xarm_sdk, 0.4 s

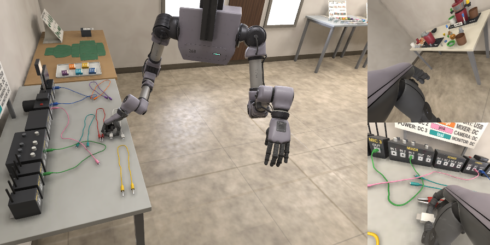R 298 -448 9, 35 7 -94, 13 -99 -3, 5, tips 15 32 108, 22 59 109, 5 45 65, -12 42 58, -28 40 53. L 522 321 262, 0 0 -100, -100 0 0, 96, tips 15 12 123, 26 -106 124, 5 -106 125, -16 -106 122, -40 -102 103. Base. Camera 1317 98 897, -81 -12 -57, -19 98 6
right.set_servo_cartesian([297.8, -448.0, 8.8, -178.2, -20.6, 6.7])
right.set_gripper_position(47)
right.move_thumb(14.8, 31.7, 108.0)
right.move_index(22.0, 59.2, 109.4)
right.move_middle(5.0, 44.8, 65.2)
right.move_ring(-11.7, 42.0, 57.8)
right.move_little(-27.6, 39.7, 52.6)
left.set_servo_cartesian([521.6, 321.2, 262.0, 180.0, 0.0, -90.0])
left.set_gripper_position(850)
left.move_thumb(15.1, 12.0, 123.1)
left.move_index(25.9, -105.5, 124.4)
left.move_middle(5.0, -106.3, 125.3)
left.move_ring(-16.1, -106.3, 121.7)
left.move_little(-39.7, -102.1, 103.1)
base.move(0.0, 0.0, 0.0)

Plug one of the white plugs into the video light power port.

right.set_servo_cartesian([297.2, -446.3, 20.4, -178.2, -20.6, 6.7])
right.set_gripper_position(0)
right.move_thumb(16.9, 39.6, 105.0)
right.move_index(22.0, 51.2, 105.3)
right.move_middle(5.0, 44.8, 63.1)
right.move_ring(-11.6, 42.9, 56.3)
right.move_little(-27.6, 40.7, 50.4)
left.set_servo_cartesian([521.7, 321.5, 262.1, 180.0, 0.0, -90.0])
left.move_thumb(15.0, 12.0, 123.1)
left.move_index(25.9, -105.4, 124.4)
left.move_middle(5.0, -106.2, 125.3)
left.move_little(-39.7, -102.0, 103.2)
base.move(-0.1, -0.3, 0.0)
